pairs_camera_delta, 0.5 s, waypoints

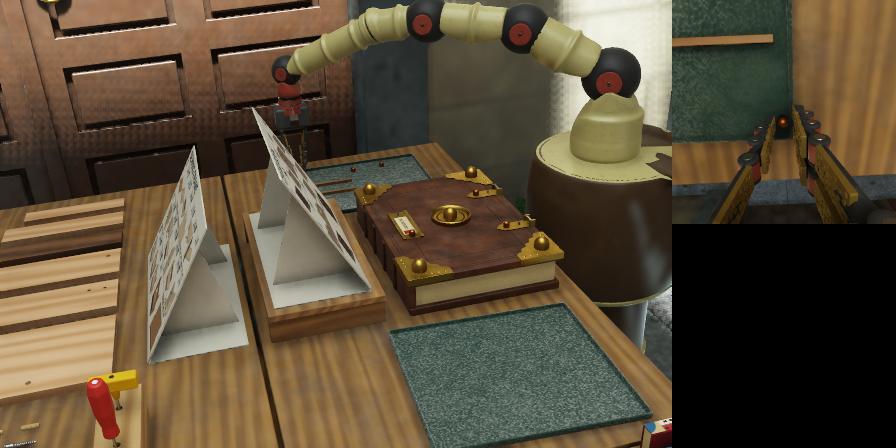R -111 -165 2119, 8 88 46, -98 16 -14, 21. Base. Camera 1720, -7 -88 -46

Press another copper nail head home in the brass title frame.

position x=+10 y=+1 z=+0 rotation rx=+0.0 ry=+0.0 rz=+0.1 grip=-1 | base forward=+0 left=+0 turn_left=+0.0
